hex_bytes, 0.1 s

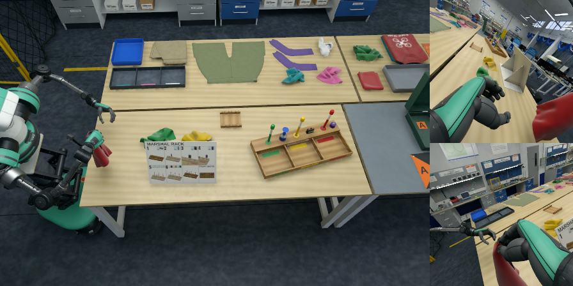R -668 1333 901, -53 61 58, 69 -9 72, 0, tips 14 46 123, 21 51 126, 3 46 125, -12 47 122, -28 49 110. L -691 1541 1143, 20 38 -90, -98 0 -22, 36, tips 15 -21 124, 21 -72 125, 4 -73 125, -12 -73 122, -28 -75 109. Base. Camera 1725, 0 84 53, 100 0 0

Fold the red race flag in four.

800800800800800800FFF8008008008008008008008008008008008008008008008008008008008008009F3800800800800800800800800800800800800800800800800800800
